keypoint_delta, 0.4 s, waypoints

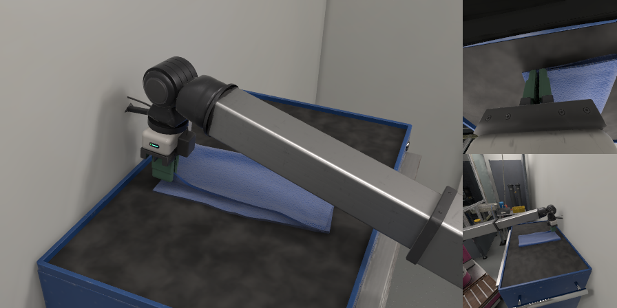R -112 580 843, -11 99 5, 37 -1 93, 4. Camera 610, 1 54 84, 100 -2 0

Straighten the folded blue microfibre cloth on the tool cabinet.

R496502490491500482506500523
